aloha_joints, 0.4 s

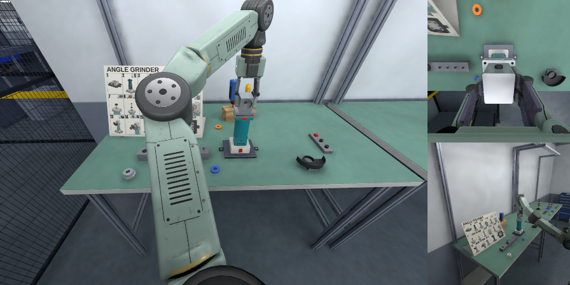R joints -34 121 83 61 65 110 -45, 795 -21 240, 1 0 -100, 18 -98 1, 46. Torso joints 621. Base. Head 9 39. Camera 240 13 482, 77 12 -63, 15 -99 0
[-0.587, 2.108, 1.440, 1.073, 1.137, 1.912, -0.778, 0.38, 0.621, 0.000, 0.000, 0.000, 0.149, 0.679]

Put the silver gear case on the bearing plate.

[-0.585, 2.103, 1.445, 1.073, 1.139, 1.910, -0.778, 0.30, 0.620, 0.000, 0.000, 0.000, 0.148, 0.679]
